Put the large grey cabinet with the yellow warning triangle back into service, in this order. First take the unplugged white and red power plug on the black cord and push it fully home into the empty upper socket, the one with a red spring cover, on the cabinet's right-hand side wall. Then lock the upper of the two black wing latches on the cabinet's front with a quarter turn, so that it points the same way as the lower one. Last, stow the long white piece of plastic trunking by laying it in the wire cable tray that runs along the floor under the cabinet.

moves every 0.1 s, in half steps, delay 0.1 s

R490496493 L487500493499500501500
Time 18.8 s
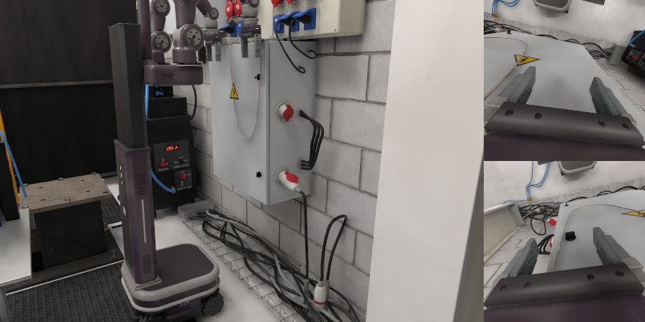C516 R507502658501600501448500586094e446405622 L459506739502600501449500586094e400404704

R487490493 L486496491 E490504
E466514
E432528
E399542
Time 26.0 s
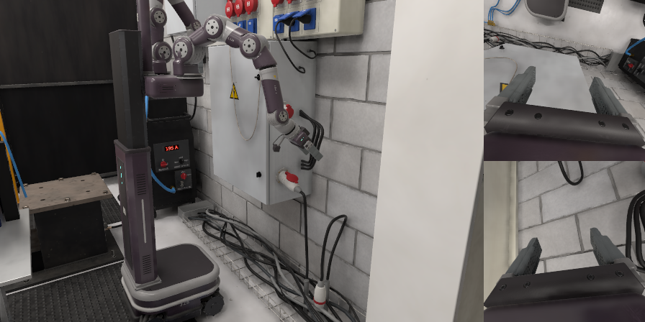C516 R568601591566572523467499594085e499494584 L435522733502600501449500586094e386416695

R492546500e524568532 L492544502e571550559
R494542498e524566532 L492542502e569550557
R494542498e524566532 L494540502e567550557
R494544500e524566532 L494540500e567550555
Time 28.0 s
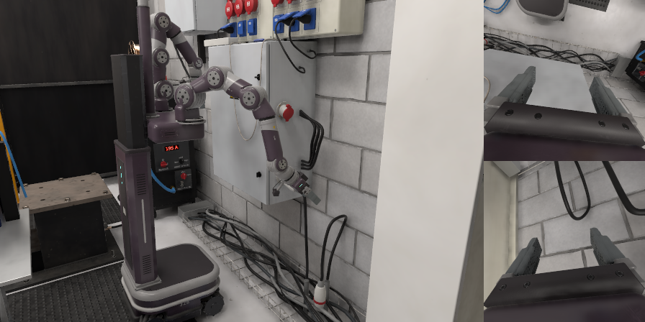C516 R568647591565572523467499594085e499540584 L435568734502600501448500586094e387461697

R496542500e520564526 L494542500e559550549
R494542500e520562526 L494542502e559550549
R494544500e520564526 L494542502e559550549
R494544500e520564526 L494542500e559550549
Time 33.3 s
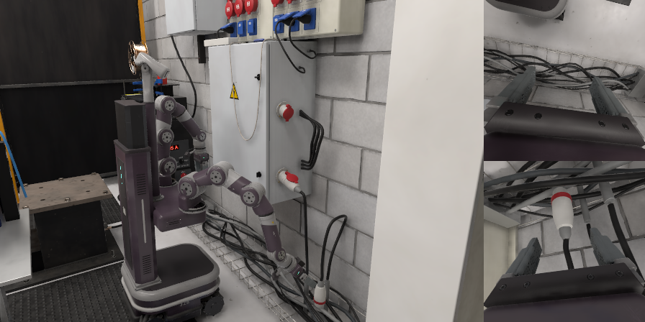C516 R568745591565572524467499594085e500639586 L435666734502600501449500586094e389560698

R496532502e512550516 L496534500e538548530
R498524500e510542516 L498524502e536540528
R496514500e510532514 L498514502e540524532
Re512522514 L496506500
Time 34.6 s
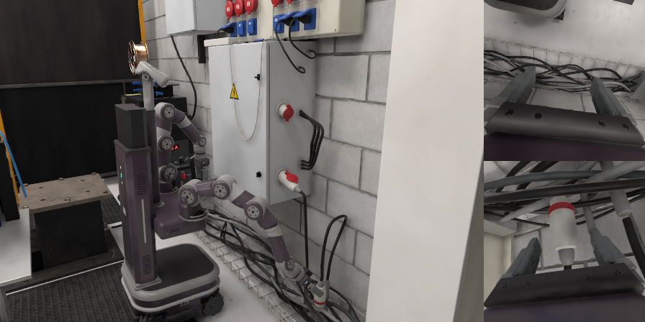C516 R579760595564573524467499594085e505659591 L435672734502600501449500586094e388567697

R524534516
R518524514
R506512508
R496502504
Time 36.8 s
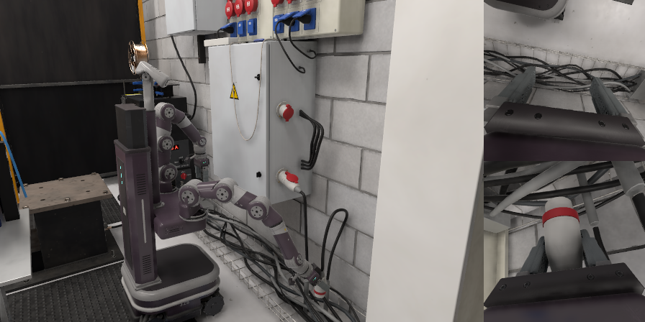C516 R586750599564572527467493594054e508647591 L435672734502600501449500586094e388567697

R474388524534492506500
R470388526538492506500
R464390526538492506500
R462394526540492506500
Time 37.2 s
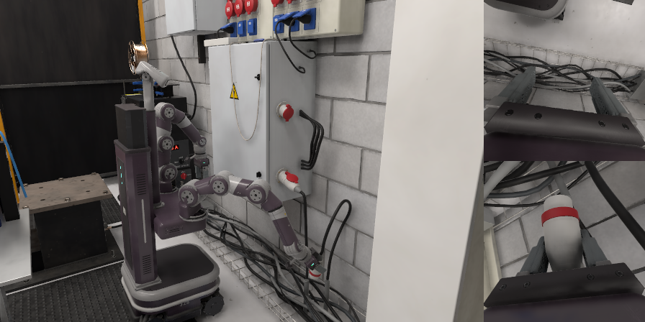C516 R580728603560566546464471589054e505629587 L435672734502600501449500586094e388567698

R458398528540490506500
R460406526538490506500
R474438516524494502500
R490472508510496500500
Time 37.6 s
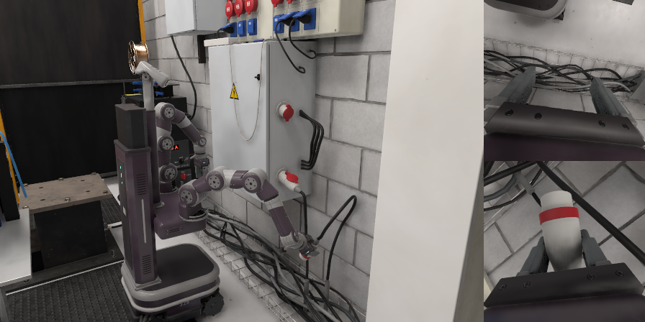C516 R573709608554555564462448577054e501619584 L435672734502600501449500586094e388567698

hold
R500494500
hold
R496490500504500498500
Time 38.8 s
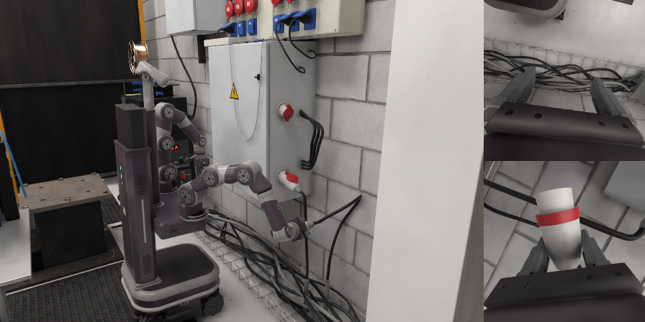C516 R564684611553525581469417546053e495611580 L435672734502600501449500586094e388567698

R484434508538502502500
R486434508538502502500
R488436508540502502500
R488436508540502502500
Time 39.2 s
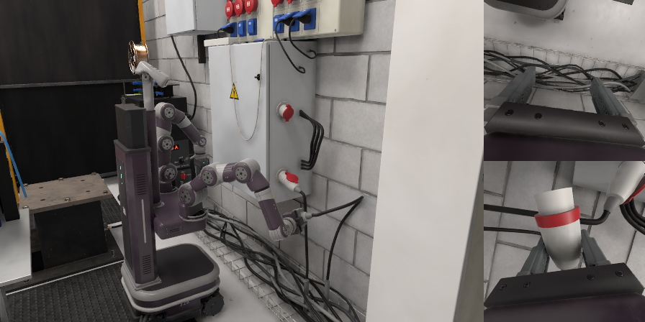C516 R561671613554506584475406523053e493609579 L435672734502600501449500586094e388567698

R488436508540502500500
R488434508540502500500
R488432508540502500500
R490430510540502500500
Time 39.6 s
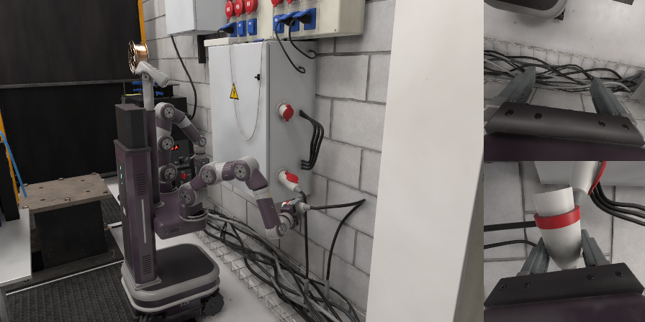C516 R559659614556486582480402498053e492607581 L435672734502600501449500586094e388567698

R492424512540504500500
R494420518538504500500
R496408528538504498500
R500400534536504496500
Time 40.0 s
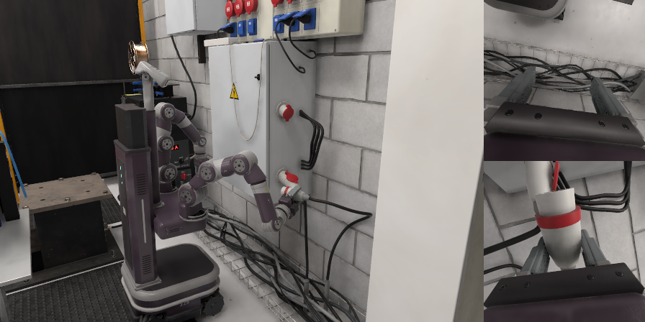C516 R558644619560469574485405472053e490600587 L435672734502600501448500586094e388567698

R504396542532502496500
R505396546526502496500
R507400548524504492500
R507400548522504492500
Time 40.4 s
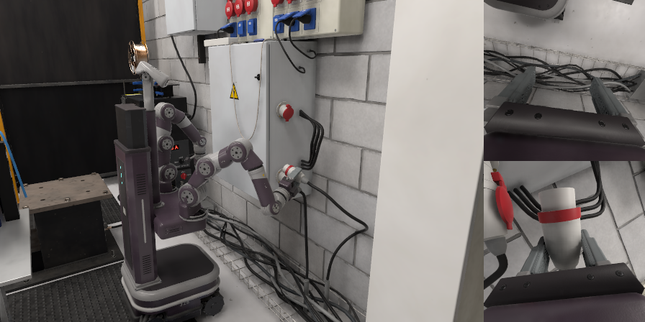C516 R560623628562455565486413453053e485590598 L435672734502600501449500586094e388567697

R505408550516504494500
R501414550510502494500
R497422548
R495428546500502492500
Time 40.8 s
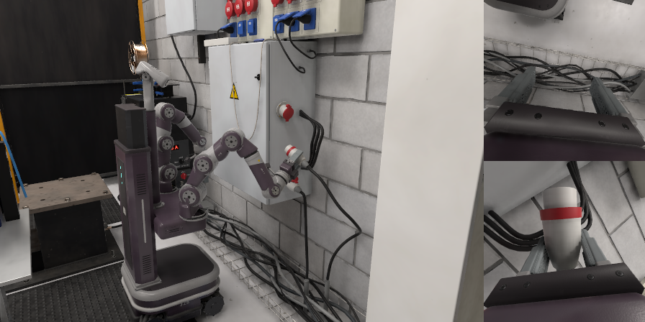C516 R562606639562450560487418444053e477581607 L435672734502600501449500586094e388567697

R491430546
R492434544
R492454528
hold
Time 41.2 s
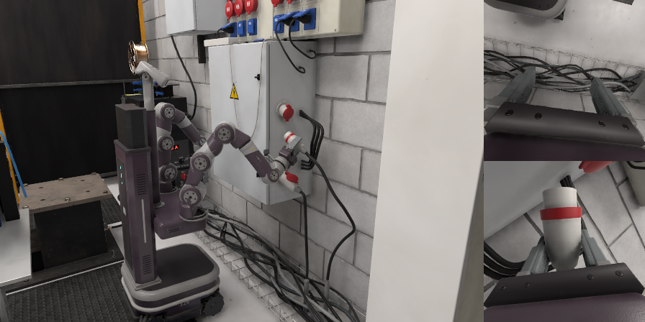C516 R562595647563450559487418444053e469576612 L435672734502600501449500586094e388567697

hold
R496494498496504488500
R496494498
R496494498496502488500
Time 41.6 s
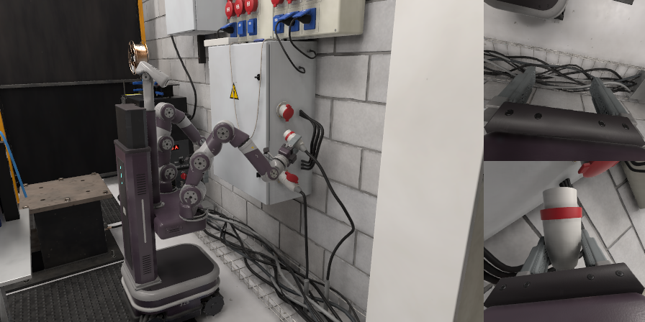C516 R561595648563449559486418444053e469576612 L435672734502600501449500586094e388567697

R496494498496502488500
hold
hold
hold
R496494498496504490500
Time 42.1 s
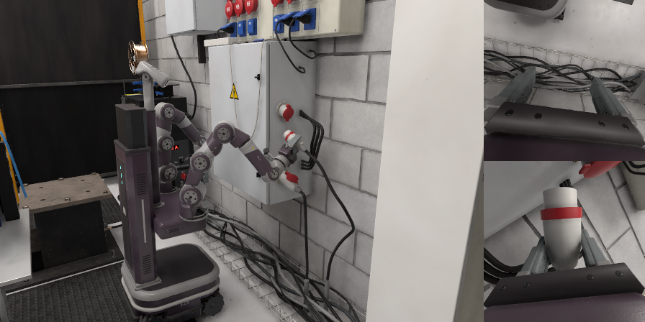C516 R561595647562449559485418445053e470576612 L435672734502600501449500586094e388567697

R494486502490504494500
R490476508478506500500
R484466512470508502500
R482462514468508502500
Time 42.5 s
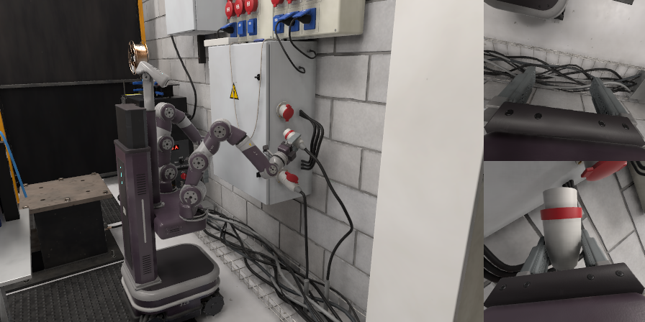C516 R560592649565458563488412454053e462572612 L435672734502600501449500586094e388567697

R482464516472506500500
R484466516482504494500
R486474514490504490500
hold
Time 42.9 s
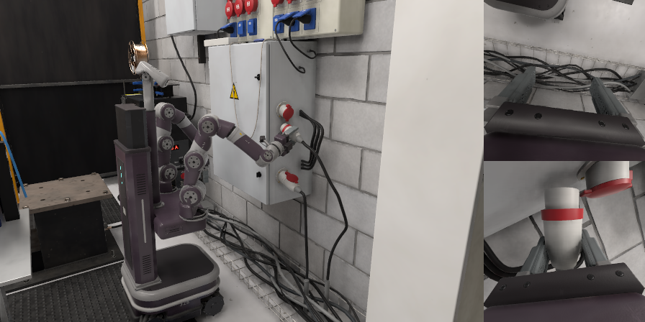C516 R558587653568468566491407464054e452569613 L435672734502600501449500586094e388567697

R494490500
hold
hold
hold
hold
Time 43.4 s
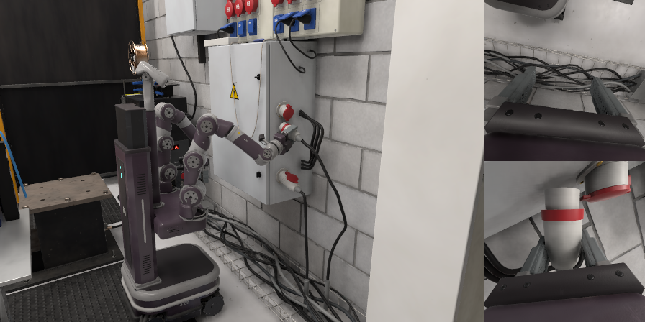C516 R558586653568468566491407465054e452569613 L435672734502600501449500586094e388567697

hold
hold
R498492500
R506490504494504488500
R512486508
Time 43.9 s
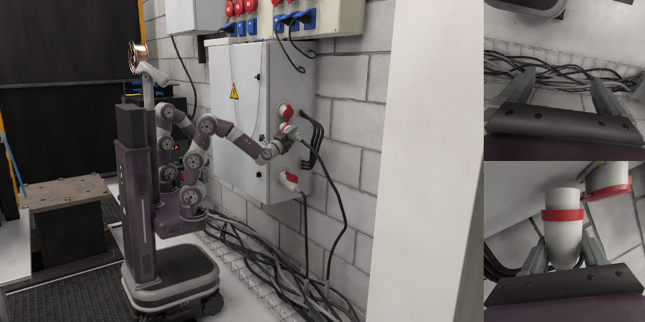C516 R558586653568468566491407465054e452569613 L435672734502600501449500586094e388567697

R510482506502504492500
R502480502508502496500
R500484494510502498500
R504484486510502498500
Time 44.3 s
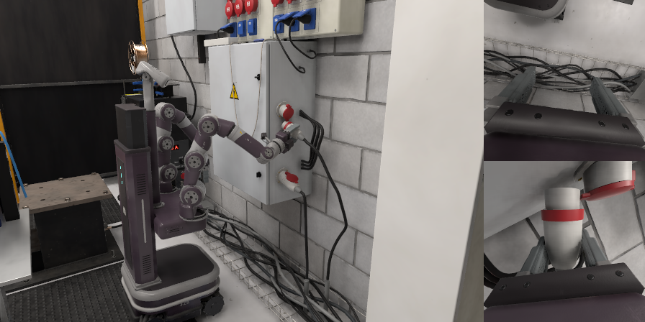C516 R560585655570468564493408462054e453569614 L435672734502600501449500586094e388567697

R508484476514502500500
R512484468520502500500
R516478462528502504500
R518482464528502508500
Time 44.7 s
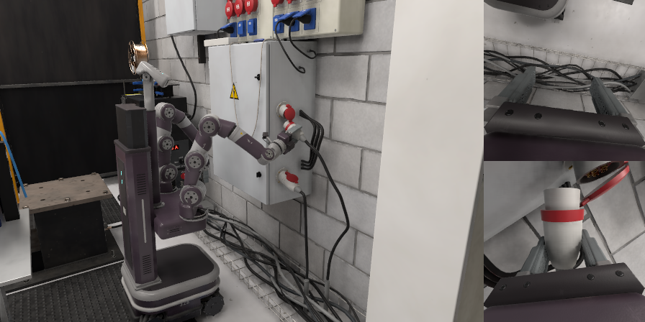C516 R563585650572465560499413451054e455570613 L435672734502600501449500586094e388567697

R514474468530502510500
R510468474530502512500
R504458486526502510500
R498452496520502506500
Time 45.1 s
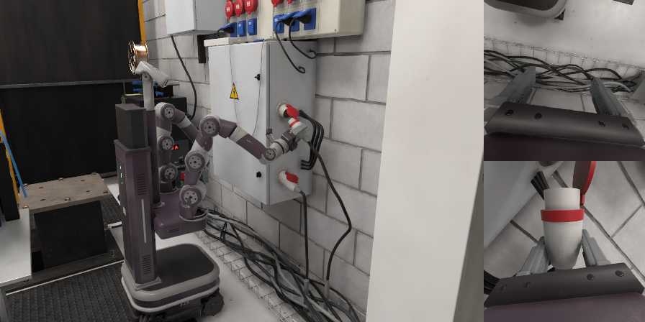C516 R567580644577463552509426434054e454569613 L435672734502600501448500586094e388567697

R494462500512502500500
hold
hold
hold
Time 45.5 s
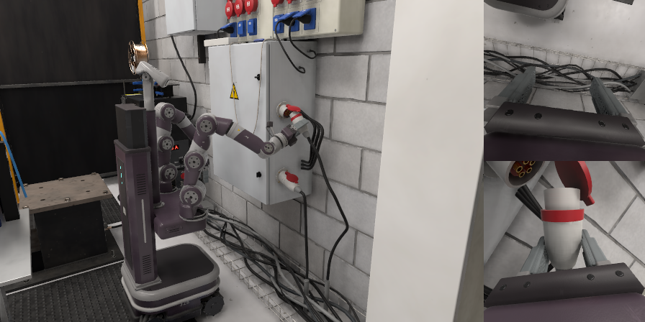C516 R566576644578462550512431429054e451569613 L435672734502600501449500586094e388567697

hold
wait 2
R486480506496504492500
R478474514490508490500
R480478514480508484500
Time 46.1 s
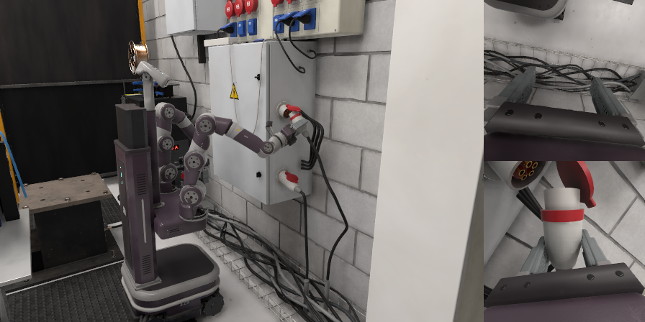C516 R565574646579463549511429431054e448568614 L435672734502600501449500586094e388567697

R488488506474504478500
R494492500470502474500
R496490498472502474500
R494490500480502480500
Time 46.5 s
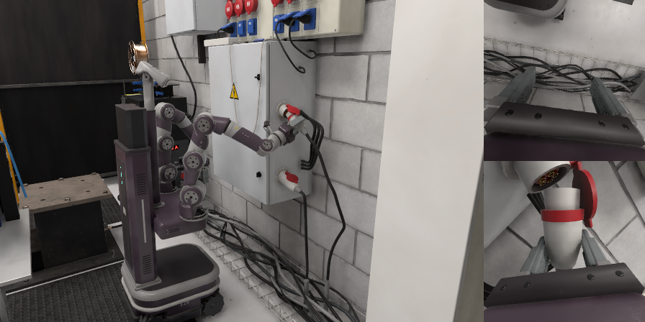C516 R564574647575465556502417445054e449568613 L435672734502600501449500586094e388567697

hold
R496490498
hold
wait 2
R500482496502504492500
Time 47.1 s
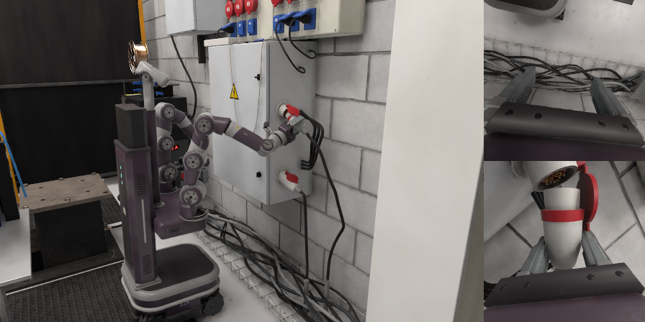C516 R564574648575465557501415447054e449568613 L435672734502600501449500586094e388567697

R500476496508504496500
R494478502
R488486510
R486494512492504488500
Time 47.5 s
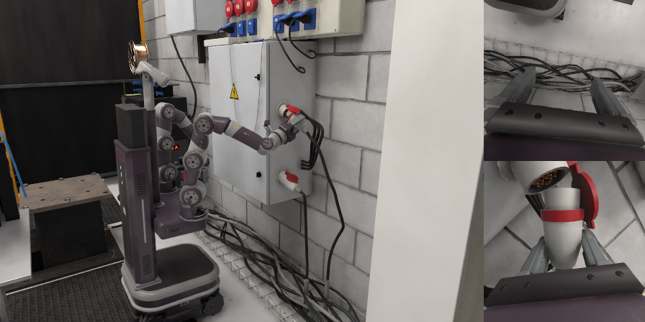C516 R564572648576465554503418443054e448568614 L435672734502600501449500586094e388567697

R488500508488504486500
R488496506484504484500
R488488506482504482500
R490484504486504484500
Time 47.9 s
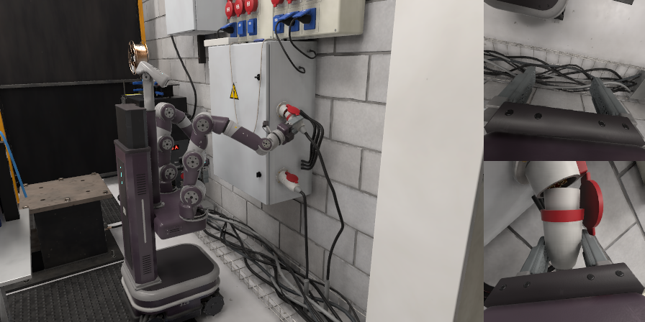C516 R562574650576466555500415448054e447568614 L435672734502600501449500586094e388567697

hold
hold
hold
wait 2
R490484506492502488500
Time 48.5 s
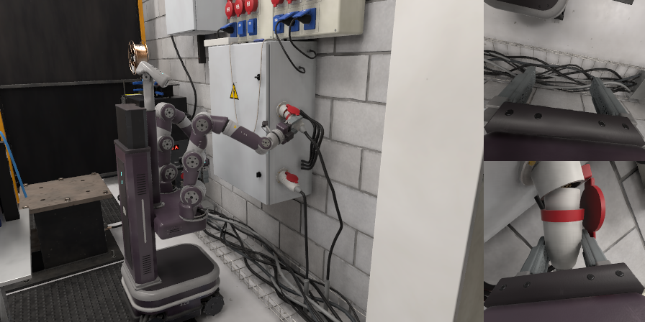C516 R562573650576466556499414450054e447568614 L435672734502600501449500586094e388567697

R488482510490504486500
R486478512486504484500
R486476510482504484500
R484472510478506482500
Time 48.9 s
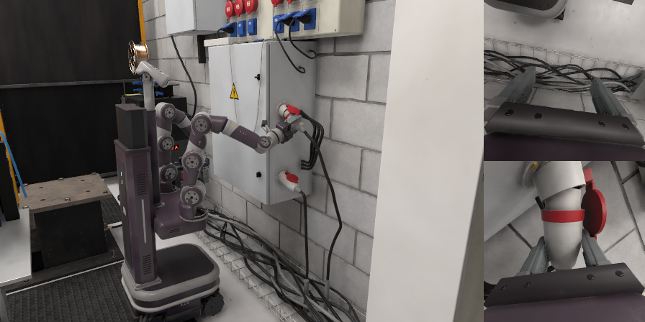C516 R562573651577468556497412453055e445567614 L435672733502600501449500586094e388567697

R484470510478506480500
R484472510482504480500
hold
hold
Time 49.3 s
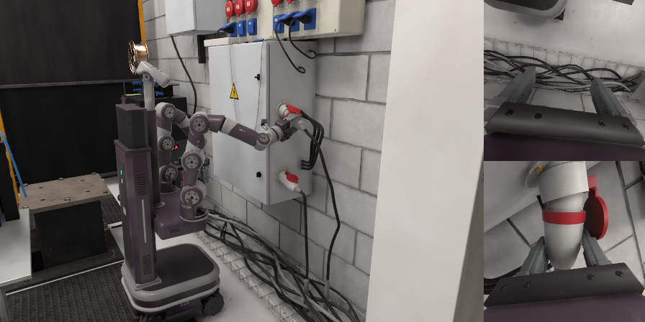C516 R561572651578471556494408460056e443567614 L435672734502600501448500586094e388567697

hold
R482474510490500482500
R480468512486500480500
R476464514486498480500
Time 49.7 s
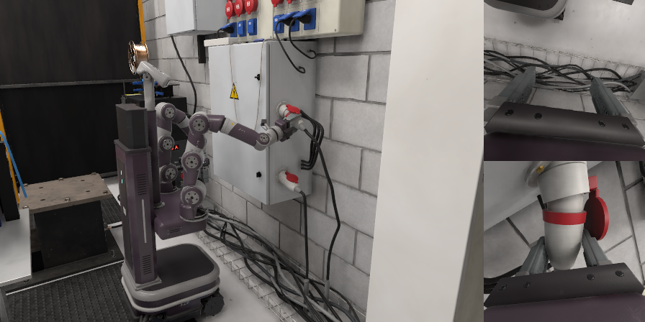C516 R561571651578471556493408462056e442567614 L435672733501600501448500586094e388567697

R476464514486498480500
R476464514
hold
hold
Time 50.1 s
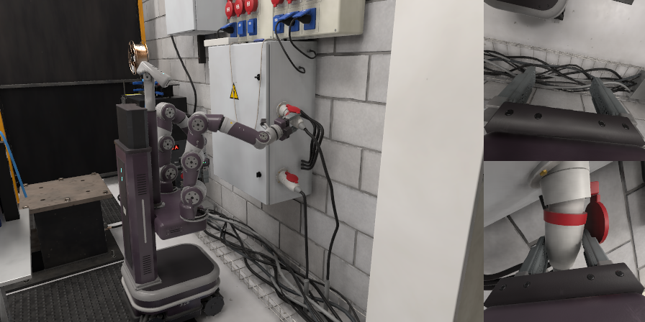C516 R561571651578473557492406466057e441567614 L435672733501600501448500586094e388567697

R476468514496488476500
R476470514496480470500
R476472512496476468500
R478474512496476468500
R480476512496476468500
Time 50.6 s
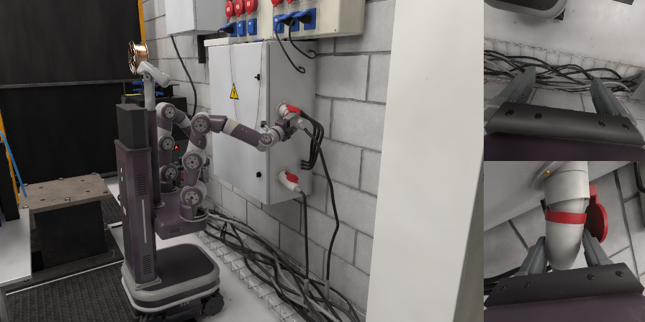C516 R560571652569468565489407465058e447568613 L435672734502600501448500586094e388567697

R482480510498476466500
R484482510498474466500
R484484508496476468500
R486486508496484474500
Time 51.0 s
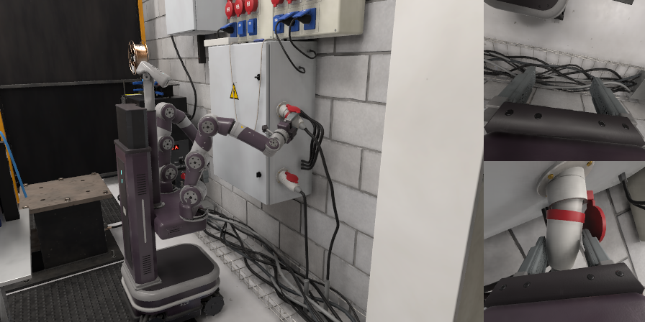C516 R559571652554460574485409462059e457570612 L435672734502600501449500586094e388567697

hold
hold
hold
L494496502
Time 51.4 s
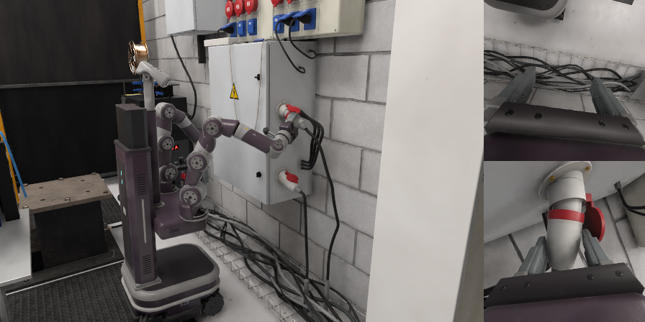C516 R559570652550458576483409461059e458571611 L435672734502600501449500586094e388567697

Re560512507 L494490502e544496534
Re562504507 L494482502e546486537
Re564496507 L494476500e546478537
Re564500505 L494472500e542482532
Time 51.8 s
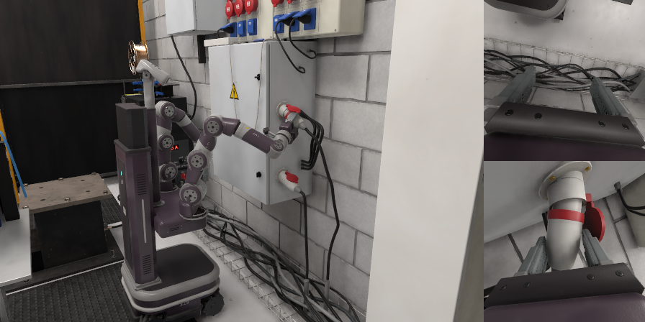C516 R559570652550458576483409461059e459568611 L435669734502600501448500586094e388564697

Re568490505 L496464500e544472534
Re572480507 L496458502e552456541
Re564502507 L494470502e544478536
Re566498507 L492464500e544472534
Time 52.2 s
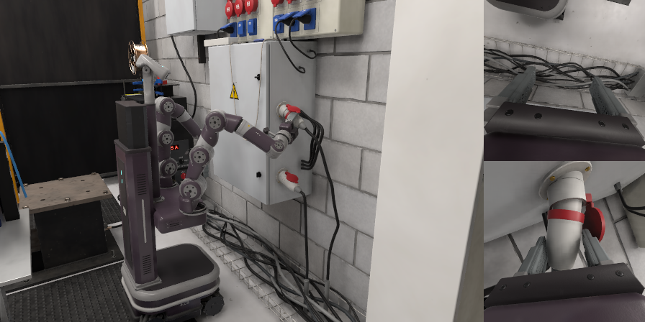C516 R559570652549458576483409461059e461563611 L435662734501600501449500586094e387558696

Re570488507 L494460502e548462539
Re576480507 L494462502e557452547
Re572490507 L494462500e552462541
Re568498509 L494462500e548466539
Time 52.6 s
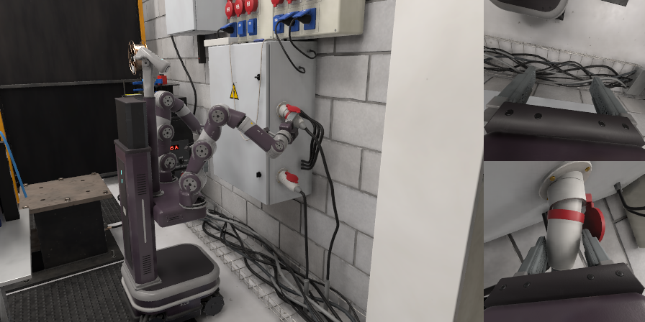C516 R559570652549458576483409461059e465556610 L435654734502600501448500586094e387549696

Re570496509 L492466500e554464543
Re564502509 L492476502e556472545
Re562506509 Le556480545
Re564502509 L496480502e557470547
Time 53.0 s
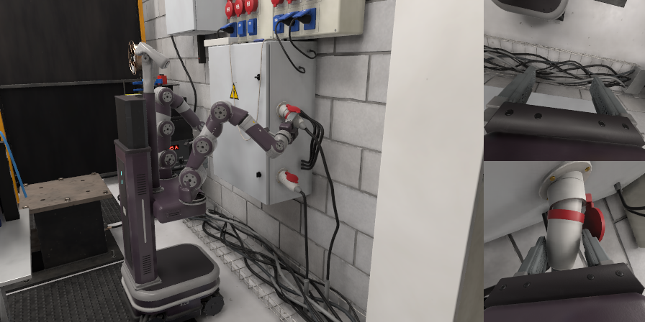C516 R559570652549458576483409461059e467553610 L435649734501600501448500586094e387546696

Re562506509 L494482502e557474547
Re556514511 L492486500e552486543
Re556514511 Le554484543
Re556512511 Le555484547
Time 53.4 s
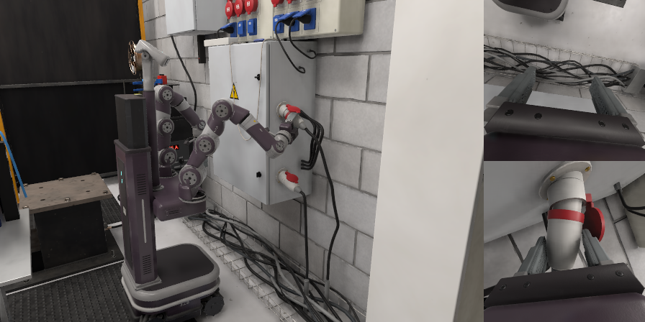C516 R559570652549458576483409461059e468552610 L435648733501600501449500586094e387544696

Re556512511 Le557484547
Re556512511 Le557484547
hold
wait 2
L494500502
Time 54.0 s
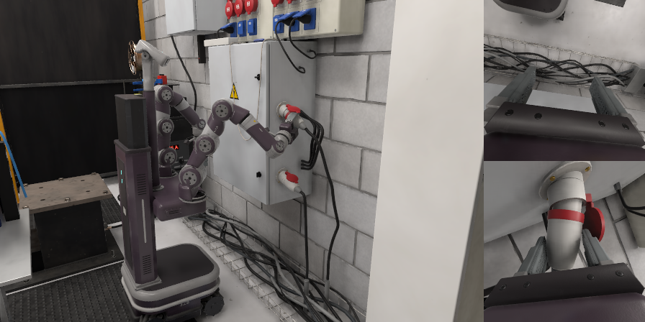C516 R559570652549458576483409461059e468552610 L435647733502600501449500586094e386544695

L494496502
Re552518511 L494490502e550494541
Re556514509 L494486502e552488543
Re562508509 L494480502e554478543
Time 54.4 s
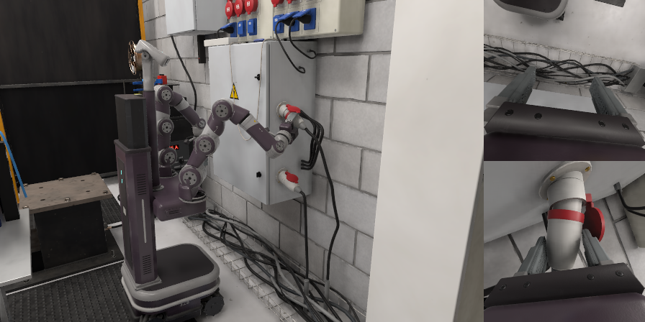C516 R559570652549458576483409461059e468551610 L435646734502600501449500586094e385544695

Re564506511 L494476500e554476543
Re562508511 L492476500e550478541
Re560512513 L492470500e546482539
R490488508e566504511 L492464502e550468541
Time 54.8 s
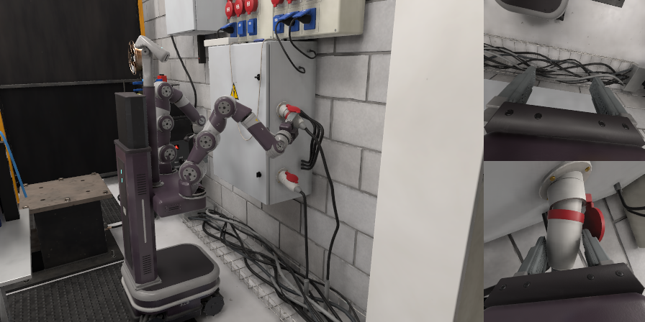C516 R559570652549458576483410461059e471548610 L435641733501600501449500586094e385539695

Re572498511 L494460502e556458545
Re572500511 L494462502e557458547
Re568506513 L494466502e556466545
Re572502513 L492458502e555456547
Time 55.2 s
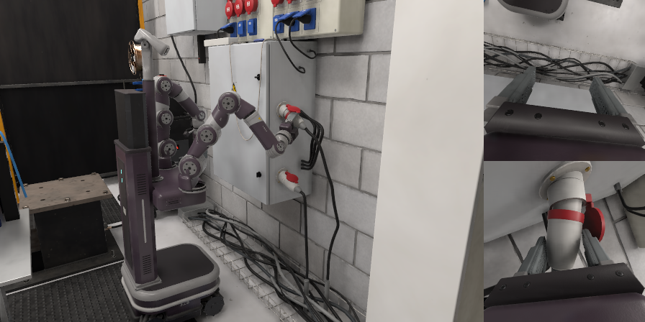C516 R559570652549458576483410461059e475544609 L435634733501600501449500586094e385532695

Re576496511 L492450502e557444547
Re576498513 L492450502e557446547
Re574502513 L492450502e557446547
Re566508515 L494450502e552458543
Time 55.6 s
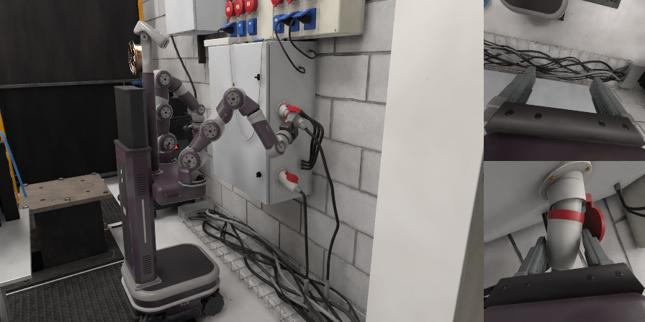C516 R559570652549458576483409461059e482538608 L435625734502600501448500586094e385522694

Re570506515 L492450502e557448549
Re568506515 L492452502e559446551
Re568508517 L492450502e561446551
Re564510517 L492450500e559448549
